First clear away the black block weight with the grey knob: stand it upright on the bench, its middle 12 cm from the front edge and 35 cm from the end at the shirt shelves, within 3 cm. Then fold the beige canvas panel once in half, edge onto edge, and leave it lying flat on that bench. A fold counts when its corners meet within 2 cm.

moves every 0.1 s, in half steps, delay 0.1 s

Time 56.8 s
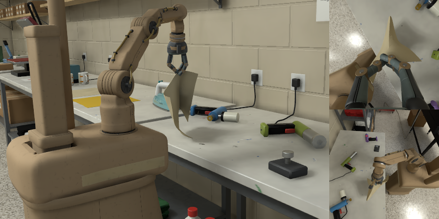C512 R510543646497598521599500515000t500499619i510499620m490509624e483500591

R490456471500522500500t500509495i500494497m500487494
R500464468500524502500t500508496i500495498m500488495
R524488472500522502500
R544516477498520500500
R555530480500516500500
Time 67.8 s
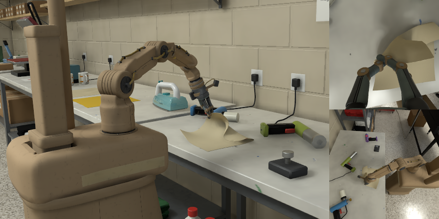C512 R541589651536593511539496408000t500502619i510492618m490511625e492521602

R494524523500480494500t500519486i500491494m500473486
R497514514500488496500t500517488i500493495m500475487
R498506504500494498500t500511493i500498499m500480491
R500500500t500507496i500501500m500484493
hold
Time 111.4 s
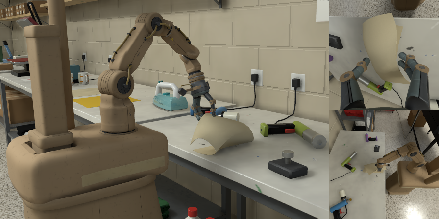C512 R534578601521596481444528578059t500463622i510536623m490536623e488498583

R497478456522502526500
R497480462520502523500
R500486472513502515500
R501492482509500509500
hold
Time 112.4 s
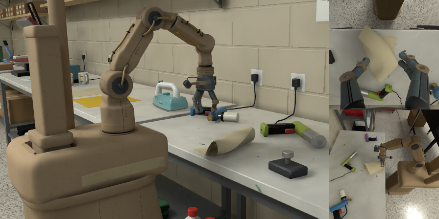C512 R533573591500600500443500582059t500462622i510537623m490536623e489494571

R502504502500518502500
R502506506500524502500
R503506508500532502500
R503508510500542504500
R503510512502550504500
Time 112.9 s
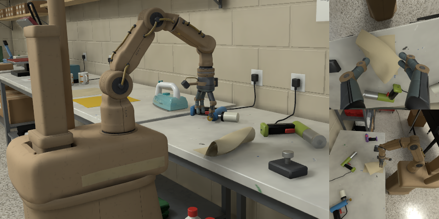C512 R533574593498600500459499591059t500462622i510537623m490536623e490495572

R505510514502558504500
R505510514502562506500
R503512514502564506500
R503512516502566504500
R503512516502566506500
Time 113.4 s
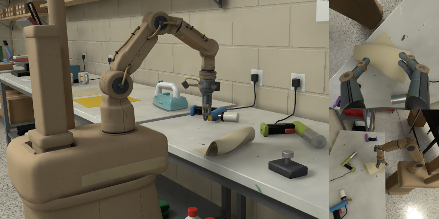C512 R533577598495600504521497598059t500462622i510537623m490536623e493497574

R503512516502564506500
R505512516502564506500
R503512514502564504500
R503512514502560504500
R503510512502552504500
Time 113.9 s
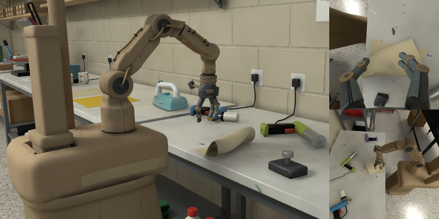C512 R534581602494599509574498567059t500462622i510537623m490536623e495499575

R503508510502546504500
R503506508502536504500
R502504506500528502500
R502502504500520502500
R502502500500512502500
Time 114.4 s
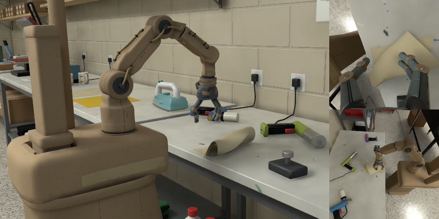C512 R534582605495599512593500538059t500462622i510537623m490536623e496500576

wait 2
R502500500
hold
R502502498t500497500i500503500m500503500
R502514498502496498500t500495500i500505500m500505500
R502528498504492498500
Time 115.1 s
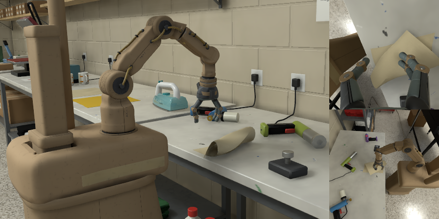C512 R534583605495599513594501533062t500461622i510538623m490537623e496501577

R504546496506486496500
R506560496508480495500
R504562496506482496500
R504556498506486496500
R504540498504490496500
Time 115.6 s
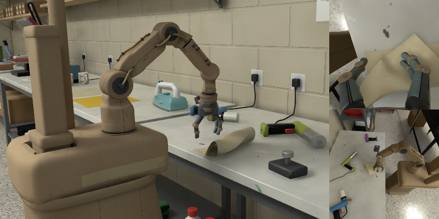C512 R535596605496599517589496545069t500458622i510541623m490541623e501506578

R502528498502494498500
R500522498
R502520498
R502520498
R502516500
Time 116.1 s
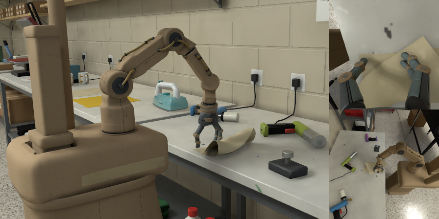C512 R535605605497598518586494550069t500458622i510541623m490541623e504510579

R502510500
hold
hold
hold
hold
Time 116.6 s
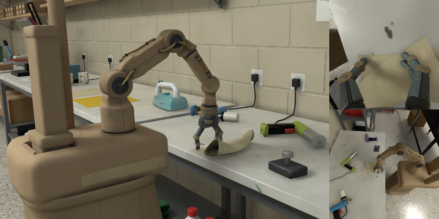C512 R535607605496598518587494550069t500458622i510541623m490541623e505512579

R504504502502498498500t500497501i500503500m500503500
R506504502i500502500
R508504503t500493500i500505500m500507500
R510504503t500496500i500502500m500503500
R508506503t500491500i500507500m500506500
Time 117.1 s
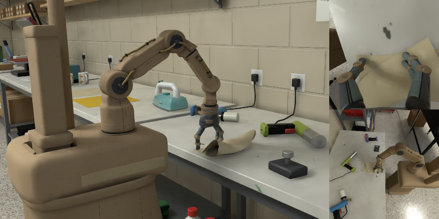C512 R536606606497598518586494551077t500454622i510544624m490545623e505512579

R508504503t500495500i500502500m500501500
R508504503500500500500t500491499i500507500m500506500
R508506503t500495499i500502500m500502500
R508504503t500490498i500507499m500507499
R508504503t500494499i500502499m500502499
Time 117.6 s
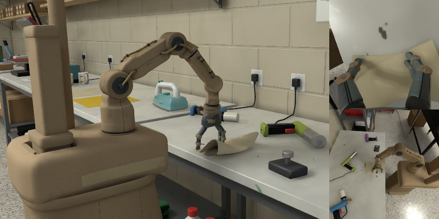C512 R537607607496598518586495550089t500446622i510550624m490550623e506514580

R506504502t500490499i500507500m500507500
R506502502500498500500t500498500i500501500m500501500
R508504503t500496500i500506500m500506500
R508504503t500502501i500502500m500502500
R508504503t500499502i500507500m500508500
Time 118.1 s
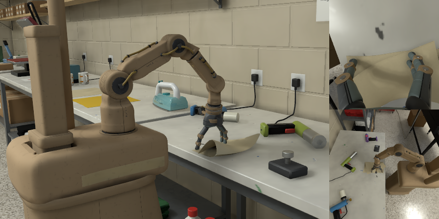C512 R539607608495598517586495551106t500436620i510557623m490556623e507515580

R508506503t500505503i500501500m500504500
R508506505t500503502i500506499m500509498
R508508505t500507503i500502500m500506499
R510510505t500502500i500508496m500512495
R510510505t500508504i500501500m500505498
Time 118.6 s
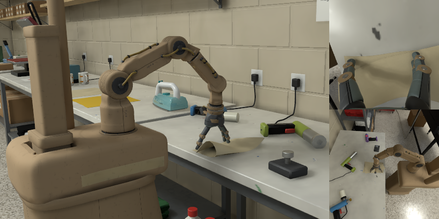C512 R540607608495598517586496551106t500432619i510563623m490566622e507517581

R510510505502500498500t500504501i500506496m500507495
R510510505t500511505i500500501m500498500
R510510505502500498500t500507503i500505497m500502498
R511510507t500502500i500509494m500507494
Rt500501500m500509493
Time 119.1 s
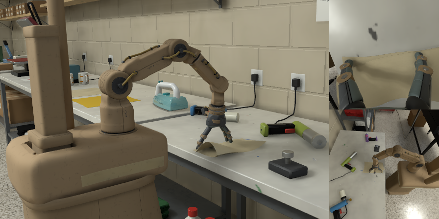C512 R541608609494598517586497551106t500429617i510568621m490571619e508519581

Rt500502500i500507495m500509493
Rm500503498
Rt500504502m500499501
hold
hold
R500506498
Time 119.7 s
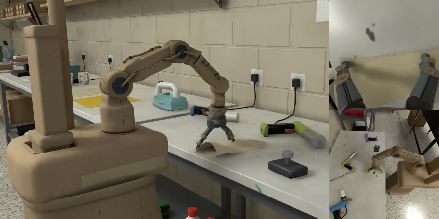C512 R542609610494598517586497551106t500425614i510576614m490578614e508520582

R498506496t500505504
R494504494
R491506493
R491506493
R492506495500498498500t500501501i500502499m500502499
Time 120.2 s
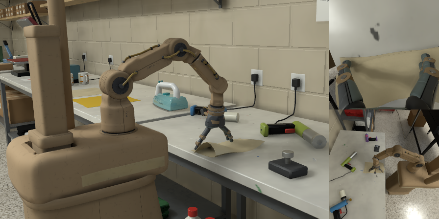C512 R540608609493598517586497551106t500426615i510576614m490577614e508518581

R494504496494498504500t500497498i500504497m500504497
R494500496491500511500t500499499i500502499m500501499
R496494496489500513500t500491493i500506495m500506495
R496492496487500513500t500495496i500502498m500501499
R496494494487500513500t500490492i500507495m500506495
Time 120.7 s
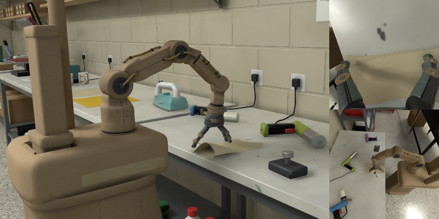C512 R538608608485599508585509552106t500422612i510581612m490582610e508520582

R495494492487498513500t500496497i500502499m500503498
R495494490487492513500t500491493i500508494m500509493
R499494488487486513500t500497497i500502498m500505496
R503496484487480511500t500493494i500507494m500509491
R509496479488474507500t500494494i500507493m500507492
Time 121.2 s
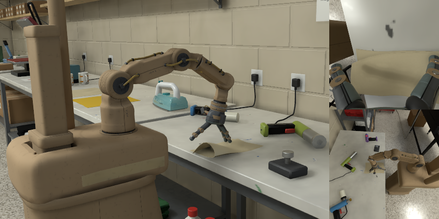C512 R537606605474597495579524556106t500412605i510586608m490590605e509527585

R512496477492470507500t500495495i500507492m500506492
R515498479494470504500t500497497i500503497
R517498479496470502500m500501499
R517498481498468500500m500499501
R517500483500470500500
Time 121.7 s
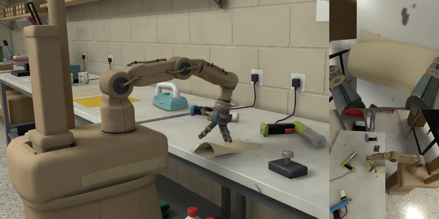C512 R540605600474595483562530573106t500407600i510593602m490594600e511534585

R517502485500472500500
R517502487500474498500
R515502487502478498500m500501499
R511502489502484500500
R510502493502488500500
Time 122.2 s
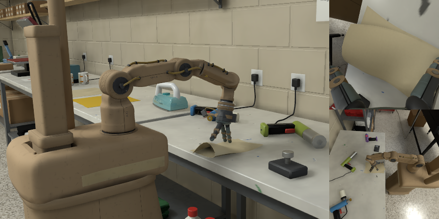C512 R545605596480595477540529587106t500407599i510593601m490593602e511535585

R506502496
R502502498500498500500
hold
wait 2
R504500500502498498500t500502502i500500501m500500501
R508500503506494498500t500504504i500497503m500497503
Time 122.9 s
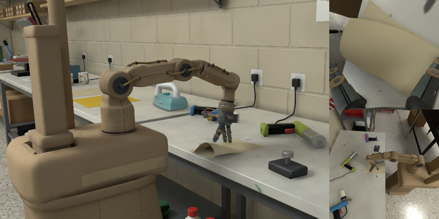C512 R546605595481596477536528589106t500407599i510593601m490593601e511535584

R508502503508494497500t500502502i500498502m500498502
R506504502508496497500t500503503i500495505m500495505
R504504502510500497500i500495504m500495504
R502504504512502495500t500504502i500495504m500495504
R500504502512502495500t500506504i500495503m500495503
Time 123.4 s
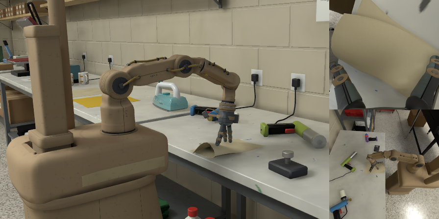C512 R547606597485598485534519592106t500412605i510587607m490587607e511532583

R500504502512504495500t500502501i500495503m500495503
R500504502514504495500t500504503
R500502502516504495500t500503503i500498502m500498502
R498502500516504495500t500501502i500499501m500499501
R498504500516502495500t500501502i500498502m500497502
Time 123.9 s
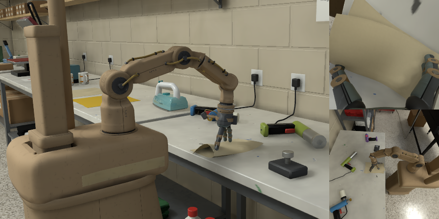C512 R547607598490599498538506592106t500417609i510581611m490581611e511525581

R500504500514502495500t500507504i500493504m500493504
R502502500512502495500t500499499i500499500m500500499
R502502498510500495500t500498498i500501499m500502499
R500504498508500495500t500499499
hold
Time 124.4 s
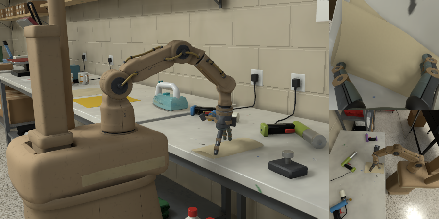C512 R547608598495599509539493592106t500417609i510579613m490579612e510520577

R502500498502500500500
hold
Rt500501501
hold
R500498500t500501501
R500496500
R502494500498500502500
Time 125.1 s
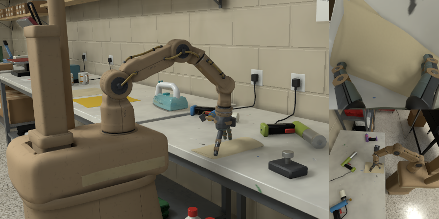C512 R547608598496599511539492592106t500419610i510580612m490580612e510519577

R502492498
R502492498
R502492498500498500500
R502492498
R500492498
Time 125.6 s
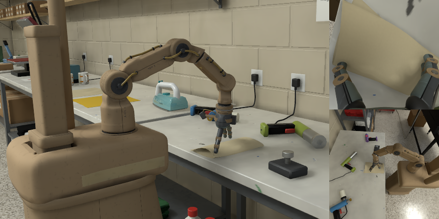C512 R547606598495599510539493592106t500419611i510580612m490580612e510519577

R502492498500498500500
R502490498
R502490498498498500500
R502492498
R502496498
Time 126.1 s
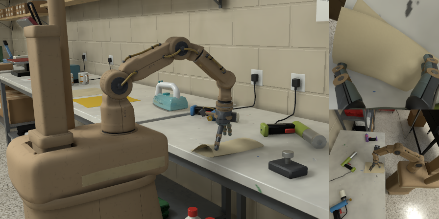C512 R547603598495599509537494593106t500419611i510580612m490580612e509517577

hold
hold
R506500498502506498500t500499499i500502499m500501499
R512498495506514494500t500497497i500504497m500503497
R516500495506524494500
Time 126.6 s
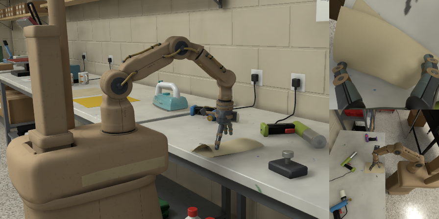C512 R548603598496599510540492591106t500419610i510581612m490581612e509517576

R520502493504530494500t500497497i500503498m500503498
R524504492500532494500t500496496i500504497m500505496
R525506490498534496500t500498498i500503498m500504497
R525508488498534498500t500495496i500505496m500506495
R525508484496534498500t500498499i500502498m500504497
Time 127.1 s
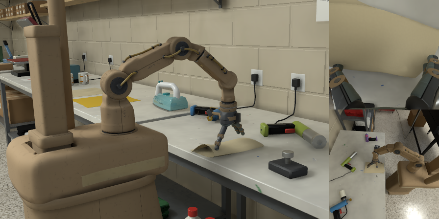C512 R554604596504599511565489576106t500414606i510585608m490583610e510517575

R523508484494534498500t500495496i500505495m500507494
R519510485494530500500m500506495
R515510485494524502500
R509510487494518504500
R505512492496512506500
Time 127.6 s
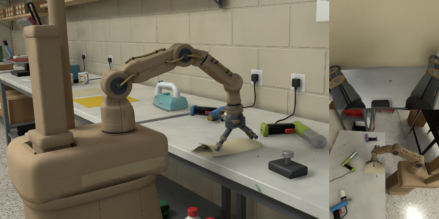C512 R559606592506600504582493557106t500411603i510586608m490590604e512523575

R504512496496506504500
R502514498498502502500
R500514500498500502500
R500512500
R500510500500500502500t500498498
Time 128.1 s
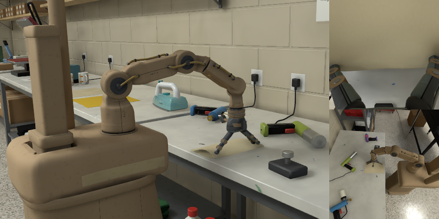C512 R559610591502600501585498552106t500410603i510586608m490591603e514528575

R500510500
R502510498
Rt500499499i500505495
Ri500505495
Ri500506494
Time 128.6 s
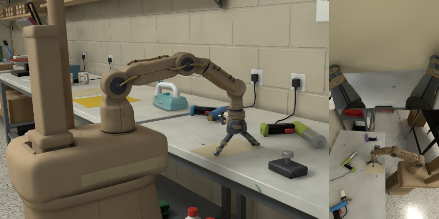C512 R559611591501600501586498552106t500409602i510588607m490591603e514530576

Rt500499499
hold
R502500500i500499501
R502496500502498496500t500500501i500498502
R500494500504498494500t500502502i500501500
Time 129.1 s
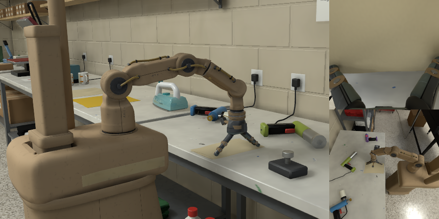C512 R559612591501600501585499552106t500409602i510592603m490591603e514531576

R500492498505500492500t500505505i500499501m500497503
R498490500507496489500t500510509i500495505m500493507
R494488502507490489500t500518514i500489510m500487511
R490488505509486487500t500522515i500486512m500485512
R486488507509480487500t500498498i500500499m500501499
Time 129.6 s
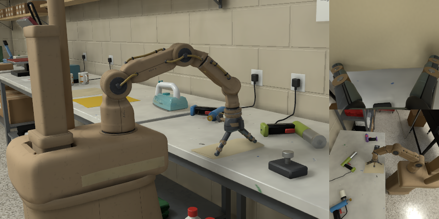C512 R558609591508600505583490555106t500413607i510587608m490586609e512522575

R485492511509472489500t500499498i500503497m500503497
R483494513509466489500t500499499i500502497m500504495
R479494510506466494500t500505504m500495502
R476494506504466498500t500508506i500495503m500497501
R476496504502464500500m500496503
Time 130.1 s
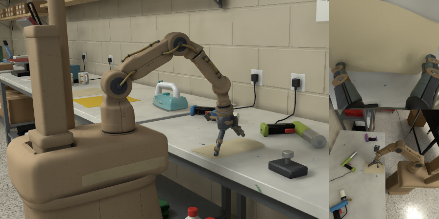C512 R552606595514598516562479576106t500418610i510582611m490580612e508514574

R478496504502464500500t500506504i500493504m500495503
R478496504502466500500t500506504i500490507m500495504
R478498500502466500500t500507505i500489508m500493505
R480498497500466500500t500505503i500490506m500490506
R480498495500466502500t500507504i500494503m500493504
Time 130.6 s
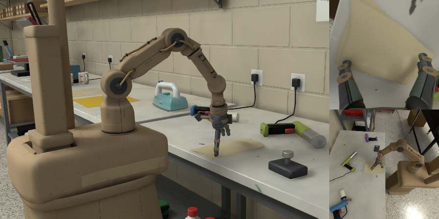C512 R546604595508598520533478592106t500427616i510572618m490574617e507510573

R482500495500464502500t500505503i500493503m500495503
R481500493498464500500t500506504i500494503m500494504
R483502491498464500500t500510504i500492503m500491504
R483502491498466502500t500507503i500495502m500493503
R485504491498466500500t500499500i500496501m500498501
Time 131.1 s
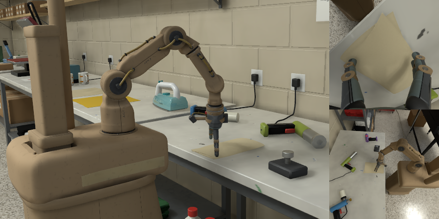C512 R540604594501598520500480598106t500436621i510561623m490563623e506509572

R487504489498464500500t500502500i500495500m500496500
R487506489498464500500t500507500i500495500m500491500
R489506487500466500500t500511500i500494500m500488500
R491506487500466500500t500513501i500496500m500490500
R493504486500464502500t500512501i500494500m500495500
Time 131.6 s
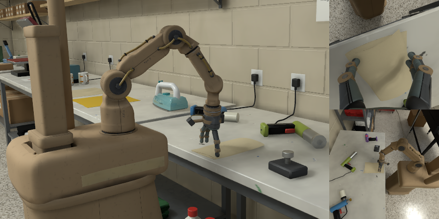C512 R536605591495598517467482593095t500443622i510554623m490552623e505508571

R493504486500464502500t500510501i500490500m500496500
R495504486500464500500t500508500i500489500m500493500
R495506486500464500500t500508500i500490500m500496500
R497506486502464502500t500507500i500495500m500494500
R499504486500462502500t500507500i500496500m500496500
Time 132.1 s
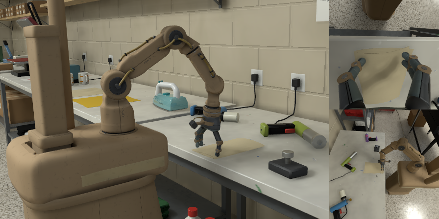C512 R533605587490599514437483576074t500455622i510541623m490544623e506509570

R501506488500466500500t500508501i500496500m500496500
R501504492500480500500t500506500i500496500m500496500
Rt500501500m500496500
Rt500501500i500498500m500496500
Rt500501500m500497500
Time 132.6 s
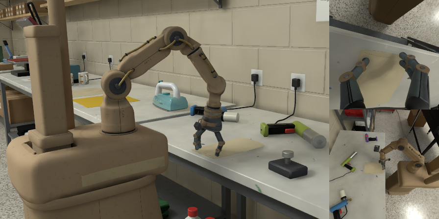C512 R533605585487599511423483562062t500462622i510537623m490539623e507509570

Rt500502500i500496500m500497500
R502502500502502502500t500500501i500499500m500499500
R504502502504514500500t500504500i500497500m500497500
R508504503504528498500t500501500i500500499m500500499
R508504505502536496500t500502500i500501500m500499500
R509504507502536494500
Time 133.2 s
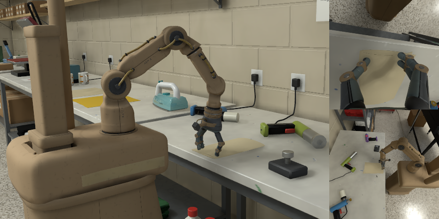C512 R534605585491599514432483572056t500463622i510534623m490535623e507509569

R506506506499530492500i500501500
R504506506495526490500
R502508504491516491500
R502510502491506493500
R502510502492504495500
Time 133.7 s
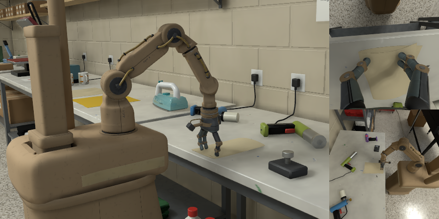C512 R535606587503599510448493585057t500464622i510535623m490535623e504507571

R502510502494502496500t500498500i500502500m500502500
R500508502498500498500t500497501
R498508504i500503501m500503500
R498508504t500494501i500506501m500504500
R498508504500498500500t500496500i500506501m500502500
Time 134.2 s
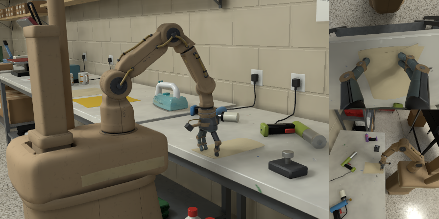C512 R535607587506600506449498586059t500462622i510534623m490537623e503507573

R498508504t500492500i500511501m500505500
R498508504t500494500m500502500
R498508504t500490500i500517500m500505500
R498508506t500494500i500515500m500501500
R498508506500498500500t500489499i500521499m500506500
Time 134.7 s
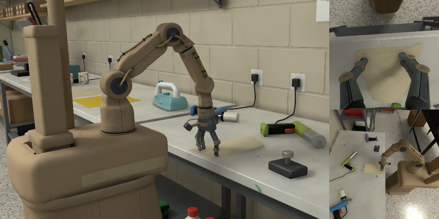C512 R534607588506600506448498585066t500458623i510536623m490541623e503506574

Rt500493499i500516499m500501500
R500510504t500487498i500521497m500507500
R498508506t500492498i500515497m500502499
R498508506498500500500t500488498i500520496m500507500
R500506504t500491498i500505499
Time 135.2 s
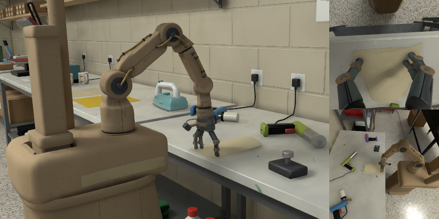C512 R533607590506600506447498585090t500447621i510557622m490547623e503506575

Ri500495502
Rt500497500i500490503m500505500
Rt500499501i500491502m500504500
Rt500503502m500505500
Rt500508503m500499500
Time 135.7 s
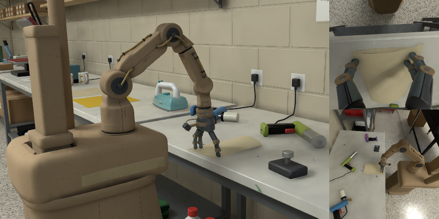C512 R533607590505600506447498584098t500440620i510555622m490549624e503506575

Rt500514503i500493502m500495500
R500506500500500502500t500515502i500492502m500493500
R502502500502500506500t500511502i500495502m500497501
R504500500507500510500t500502501i500501501m500506500
R504498500509502511500t500495500i500506499m500511499
